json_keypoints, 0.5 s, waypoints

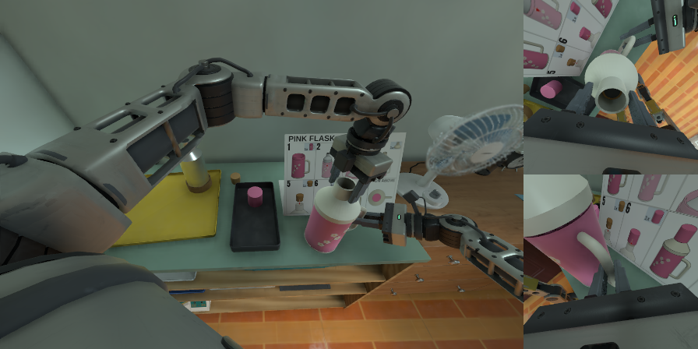R 521 -76 100, 7 88 -47, 100 -8 0, 14. L 468 0 250, 0 -1 -100, -64 -76 0, 62. Base. Head 28 43. Camera 113 39 569, 65 34 -68, 47 -88 0
{"right": {"points": [512.0, -181.5, 157.0, 503.8, -74.7, 100.4, 537.2, -77.5, 100.3]}, "left": {"points": [467.1, 0.2, 369.6, 441.2, -31.7, 249.7, 493.9, 30.8, 249.6]}, "base": [0.0, 0.0, 0.000], "head": [0.490, 0.749]}

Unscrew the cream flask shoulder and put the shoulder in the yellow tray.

{"right": {"points": [511.6, -182.0, 155.1, 510.0, -76.1, 97.8, 530.0, -77.7, 97.8]}, "left": {"points": [468.1, -1.4, 369.9, 436.6, -27.3, 249.9, 499.3, 25.1, 249.9]}, "base": [-0.1, 0.0, 0.000], "head": [0.488, 0.749]}
